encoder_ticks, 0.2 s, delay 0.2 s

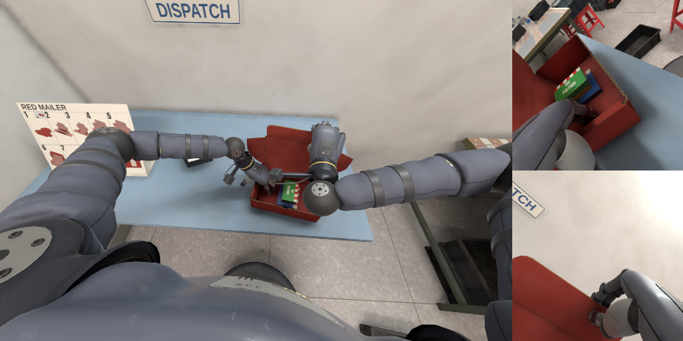R joints 89 27 -116 131 -13 -108 110, 521 -63 1089, 80 -1 -59, 59 -2 80, 0, tips 15 42 123, 24 56 126, 5 55 126, -10 43 56, -22 42 51. L joints 67 41 -96 98 88 -47 -40, 453 99 825, 2 13 -99, 2 99 13, 96, tips 15 13 123, 21 -104 125, 3 -109 125, -13 -107 121, -28 -104 102. Torso joints 740. Base. Camera 118 17 1441, 56 14 -82, 24 -97 0
3061,2354,732,3538,1902,824,3300,0,15,42,123,24,56,126,5,55,126,-10,43,56,-22,42,51,2809,2511,952,3159,3045,1516,1596,96,15,13,123,21,-104,125,3,-109,125,-13,-107,121,-28,-104,102,740,0,0,2048

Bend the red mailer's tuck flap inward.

2996,2325,679,3499,1724,758,3289,0,19,69,111,20,37,118,4,38,117,-10,43,55,-22,42,51,2814,2504,936,3149,3043,1510,1599,89,15,12,123,21,-106,125,5,-99,127,-13,-107,121,-28,-104,102,741,0,0,2048
